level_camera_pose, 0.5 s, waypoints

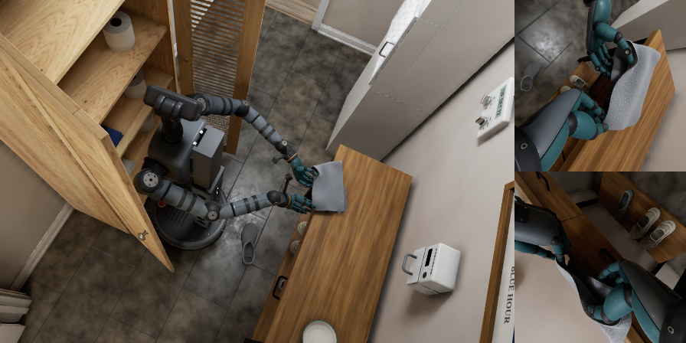R 480 1592 627, 80 -36 -48, 7 84 -53, 49, tips 15 16 124, 21 81 126, 4 78 125, -12 75 122, -27 77 109. L 452 1566 497, 94 17 -29, -2 -84 -55, 2, tips 15 -35 126, 22 -53 126, 4 -52 127, -13 -48 123, -28 -49 109. Camera 2402, 12 92 38, 99 -13 0
R620898407580464452507584447049t500500500i500500500m500500500r500500500l500500500 L613892374594517471498416445002t500500500i500500500m500500500r500500500l500500500

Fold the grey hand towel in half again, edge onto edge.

R623900411585473455515595472049t500501500r500499500l500499500 L613892374594516471497416446000t502479493i498513495m500506497r500500499
